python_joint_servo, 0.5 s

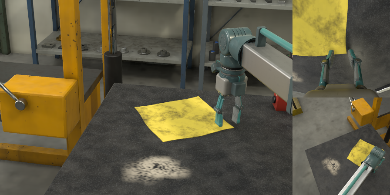R joints -26 89 146 211 1 -89 -7, 783 361 907, -1 1 -100, 54 -84 -1, 42. Torso joints 655. Base. Camera -442 364 1547, 89 17 -43, 19 -98 1
arm.servo_j([-0.454, 1.558, 0.146, 0.211, 0.012, -1.559, -0.118])
arm.gripper.move(0.042)
torso.move(0.655)
base.move(0.000, 0.000, 0.000)

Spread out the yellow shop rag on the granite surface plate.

arm.servo_j([-0.456, 1.547, 0.146, 0.211, 0.011, -1.547, -0.107])
arm.gripper.move(0.043)
